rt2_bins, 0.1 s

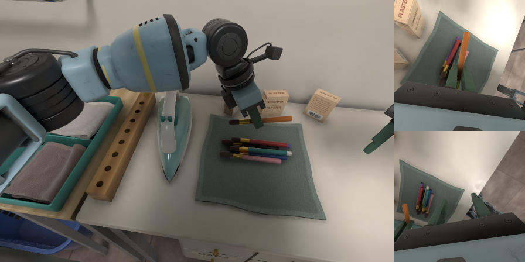R 420 -285 1011, 0 0 -100, -79 -62 0, 56. L 544 -83 951, -1 -49 -87, -96 -23 14, 11. Base. Head 9 49. Camera 201 12 1282, 65 10 -75, 15 -99 0

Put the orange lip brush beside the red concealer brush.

0 128 128 128 128 128 128 125 130 124 122 129 124 119 240 128 128 128 128 128
